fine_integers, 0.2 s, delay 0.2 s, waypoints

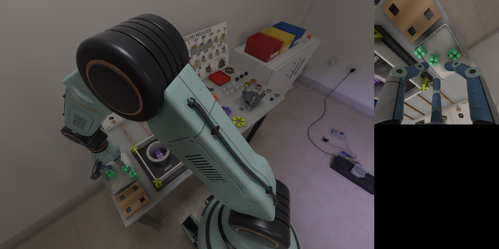R 411 229 102, -1 -1 -100, 93 38 -1, 37, tips 0 -27 147, 23 13 146, -23 13 147. Base. Camera 31 163 711, 46 -38 -80, -63 -78 0
41124,22928,10223,-17484,-26076,250,3699,0,-2656,14680,2303,1331,14634,-2283,1311,14660,0,0,0

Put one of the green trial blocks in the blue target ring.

42223,26567,8652,-19093,-24924,35,3681,0,-2693,14675,2316,1330,14629,-2289,1326,14655,-29,40,2
